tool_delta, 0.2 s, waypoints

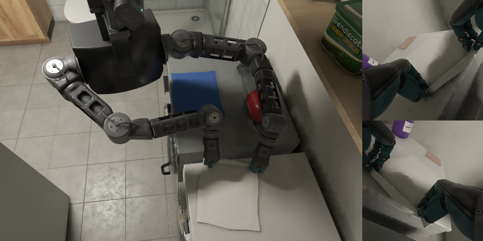R 145 1004 438, 1 100 -1, 3 -1 -100, 0, tips 15 41 123, 22 53 127, 3 54 124, -12 47 122. L 316 1003 411, -1 100 -2, 32 3 95, 0, tips 18 -37 125, 22 -51 126, 8 -49 124, -12 -47 122. Base. Camera 1873, 1 84 54, 100 -1 0

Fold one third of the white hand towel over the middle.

R499500500500500500500t506538477i496469483m502489495r500500500 L501505498500500500500t504455473i495529484m497510494r500499500 B500500500
